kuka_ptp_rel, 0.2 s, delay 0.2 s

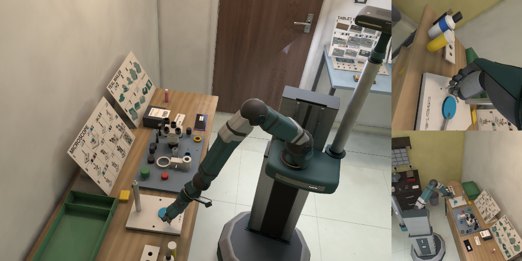R joints 48 42 112 -18 -29, 446 -431 71, -10 -33 -94, 91 -42 5, 3, tips 15 37 124, 24 55 126, 6 53 125. Torso joints 660. Base. Camera 1217 -74 1321, -71 -24 -66, -35 94 4

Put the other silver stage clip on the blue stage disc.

GRIP(0.0)
SET_middle({middle_x 0.1, middle_y 1.0, middle_z 0.8})
